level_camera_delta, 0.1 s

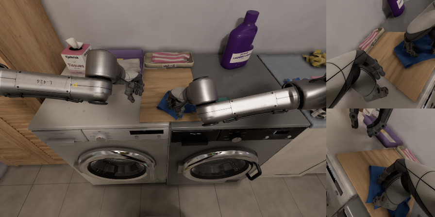R 52 524 446, -1 100 3, -48 -3 88, 31, tips 15 27 134, 25 75 136, 6 74 136, -11 75 131. L -112 454 462, -1 100 0, -38 -1 -92, 29, tips 15 -28 134, 25 -73 135, 7 -73 135, -11 -74 131. Base. Head 0 49. Camera 551, 0 76 66, 100 0 0

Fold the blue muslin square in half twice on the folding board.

R500503500499500499500t500501500i500499500 L500500500500500500501t500500500i500500500m500500500r500500500 B500500500
